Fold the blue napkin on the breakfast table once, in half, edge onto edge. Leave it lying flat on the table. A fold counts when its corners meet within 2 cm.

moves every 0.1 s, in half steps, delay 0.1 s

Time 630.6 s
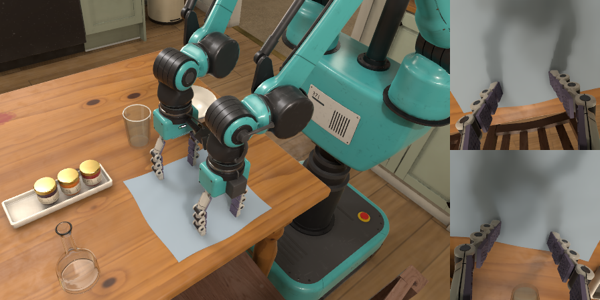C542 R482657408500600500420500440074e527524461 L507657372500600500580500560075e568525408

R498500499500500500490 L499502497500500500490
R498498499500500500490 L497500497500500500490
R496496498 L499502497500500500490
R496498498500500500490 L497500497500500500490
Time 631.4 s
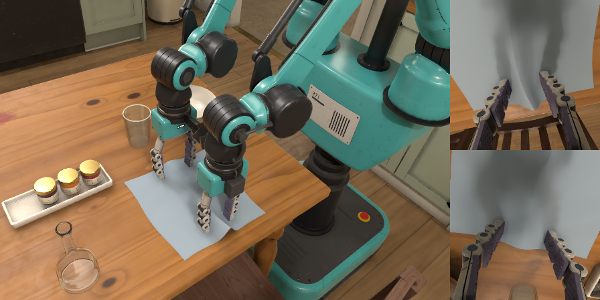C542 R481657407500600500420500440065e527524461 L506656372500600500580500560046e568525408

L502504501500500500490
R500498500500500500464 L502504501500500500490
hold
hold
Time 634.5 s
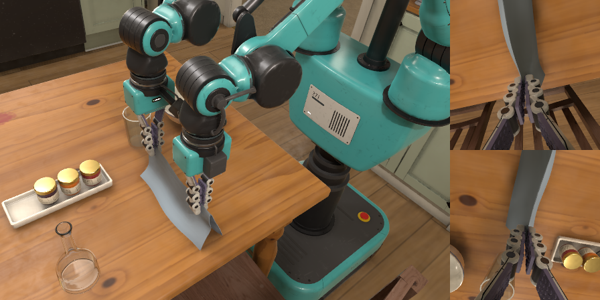C542 R468633398501600501420501440002e528520465 L493634362500600500580500560002e571521409

L467476476
R488488492
R498492499
hold
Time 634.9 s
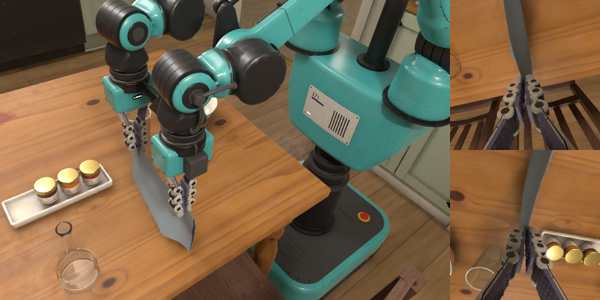C542 R463631395500600500420500440002e527522464 L489631359500600500580500560002e570522408

hold
hold
hold
R513506510495500506500 L513506510495500506500
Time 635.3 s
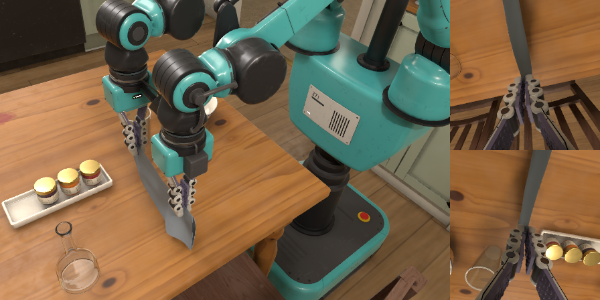C542 R463631394500600500420500440002e527522464 L489631358500600500580500560002e570522408

R527516519490500513500 L526516521490500513500
R548534535484500521500 L548534535484500519500
R566548548481500527500 L566548548482500525500
R577560558480500528500 L577560558480500528500
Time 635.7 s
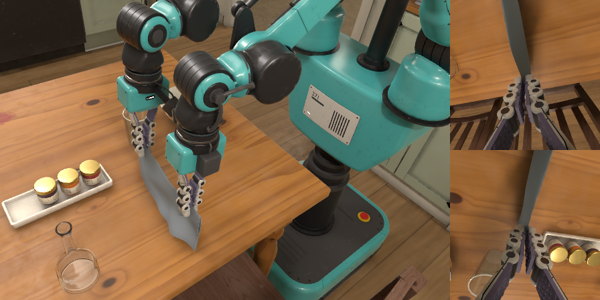C542 R469636399491599493420489441002e531516468 L495636363491599493580511559002e575517412

R583564563480500528500 L584566561480500528500
R585560564481500527500 L585562564481500527500
R585552564484500521500 L585552564484500521500
R580542559489500515500 L579540559489500515500
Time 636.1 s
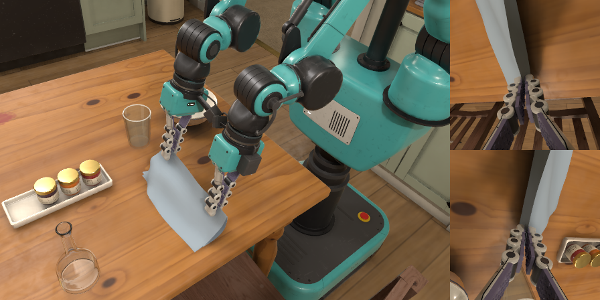C542 R482646408476595482423470443002e537513470 L508647372476595482576530557002e578513415

R570532554 L570532553
R559528545500500500500 L559528543500500500500
R546524534 L548524535
R529516522503500497500 L531516523
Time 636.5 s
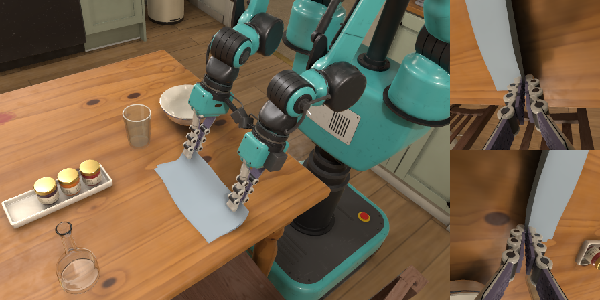C542 R492652416473594480424467444002e538513468 L518652380473594480576533556002e578513416

R516508512 L516508512502500496500
hold
R504498502501500498500
R502498501
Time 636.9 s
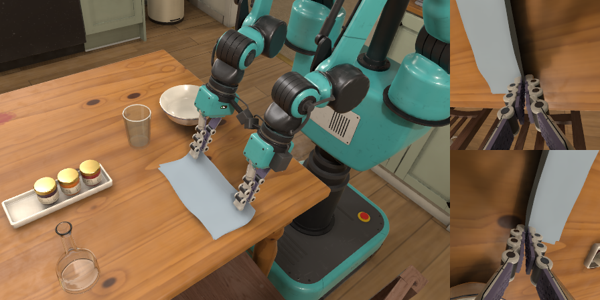C542 R494653417474595481424468443002e538513467 L520653381475595481576532557002e577513416

hold
R501498503500500500528 L502496501500500500528
hold
hold
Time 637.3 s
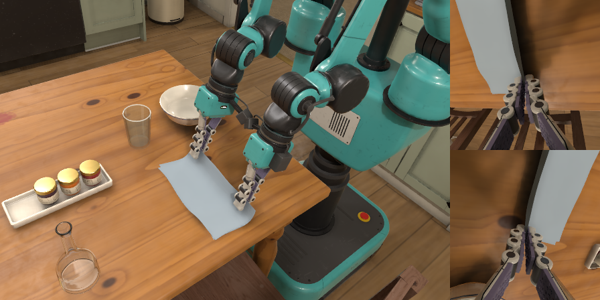C542 R494653417475595481424469443004e538513467 L520653381475595481576532557006e577513416

hold
hold
hold
R502496501500500500505 L501496503500500500505
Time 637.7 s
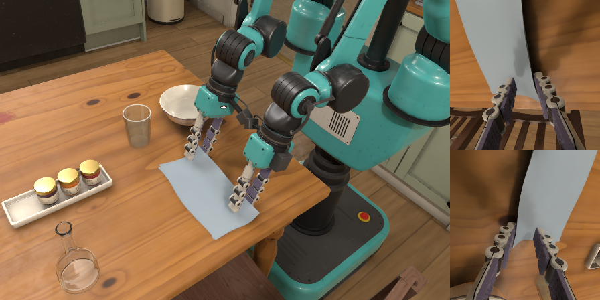C542 R494653417475595481424469443030e538513467 L520653381475595481576532557030e577513416

R514490509506500492500 L513490510506500492500
R525482518513500482500 L525484518513500482500
R529482527519500473500 L534482522519500473500
R529486529523500469500 L535488519523500469500
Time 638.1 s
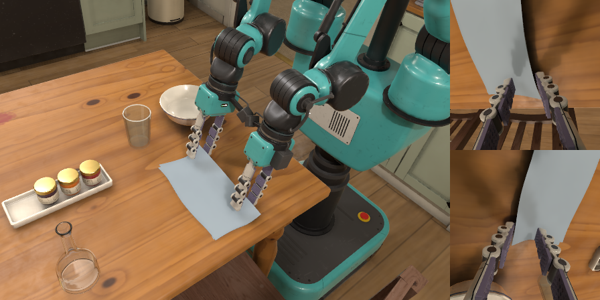C542 R496652419482597487422477442035e539512469 L523652383482597486578523558035e579512417

R520502527524500467500 L532502512524500467500
R516514523523500469500 L527514508523500469500
R513524519519500473500 L523524508521500474500
R515526516514500480500 L517526510516500481500
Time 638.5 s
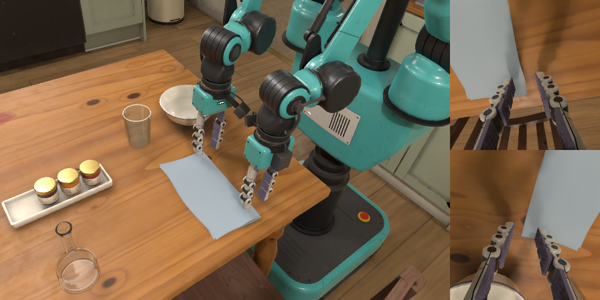C542 R499653423498600499420498440035e536514468 L527654385498600499580502560035e577514414

R512518512509500486500 L514518509
L508508506505500494500
hold
hold
